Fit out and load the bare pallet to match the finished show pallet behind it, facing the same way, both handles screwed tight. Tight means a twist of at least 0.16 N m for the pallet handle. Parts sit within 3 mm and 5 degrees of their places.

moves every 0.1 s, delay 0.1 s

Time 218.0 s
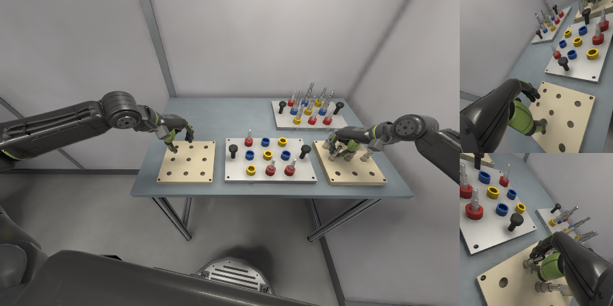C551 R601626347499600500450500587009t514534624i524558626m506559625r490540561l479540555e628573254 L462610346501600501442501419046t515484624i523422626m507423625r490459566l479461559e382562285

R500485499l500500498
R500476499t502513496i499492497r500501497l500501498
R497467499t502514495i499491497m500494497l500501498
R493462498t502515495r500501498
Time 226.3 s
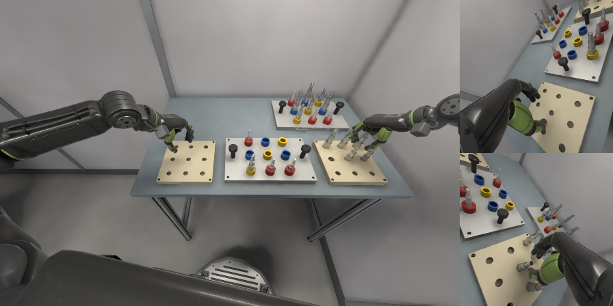C551 R617616347499600499449500586028t515525625i523568626m506568625r490540566l479540559e629569253 L461610346501600501442501419046t515484624i523422626m507423625r490459566l479461559e382562285

R500510499
hold
hold
R499499499
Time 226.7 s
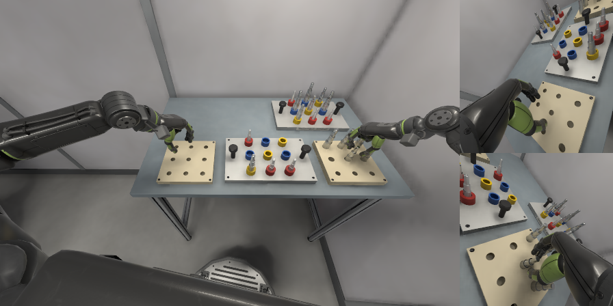C551 R617621347499600500449500586028t515525625i523568626m506568625r490540566l479540559e629570253 L461610346501600501442501419046t515484624i523422626m507423625r490459566l479461559e382562285

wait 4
R499499499
hold
hold
R499503499t500506500i500495500m501496501
R499507499
R499509500t500506500i500494500m500495500
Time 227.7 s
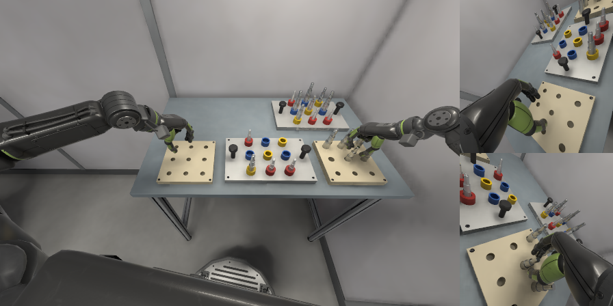C551 R617623347499600499449500586021t515529625i523565626m506565626r490540566l479540559e629571253 L461610346501600501442501419046t515484624i523422626m507423625r490459566l479461559e382562285

R500507500501500500500t500506500i500494500m500494500
R500504499t500505500i500494500m500494500
Rt500506500i500494500m500494500
R499500499t500501499i500499499m500494499
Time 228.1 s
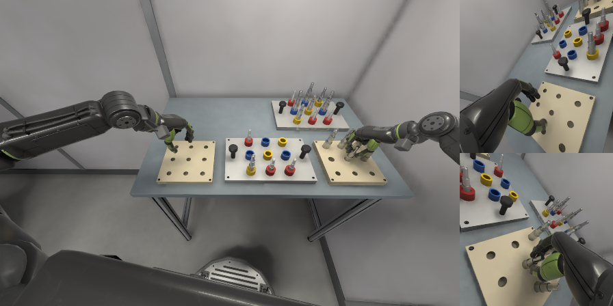C551 R617625347499600500449499586012t515533625i524560626m506559626r490540566l479540559e629572253 L461610346501600501442501419046t515484624i523422626m507423625r490459566l479461559e382562285

Rt500505498i500497499m500498499
Rt501511496i499495498m500496497r500500498l500500499
Rt502516495i499493498m499495497r500500497l500500497
Rt501513497i499494498m499495498
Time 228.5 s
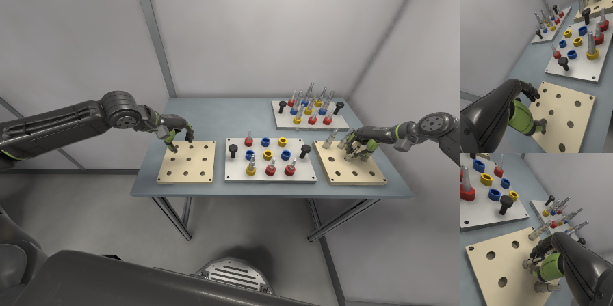C551 R617625347499600500449499586010t515534624i524559626m507558625r490540565l479540559e629572253 L461610346501600501442501419046t515484624i523422626m507423625r490459566l479461559e382562285

Rt501512497r500500497
Rm500495498r500500497l501501498
R500496499l501501498
R500492499t502512496i498493498r500500497l501501498
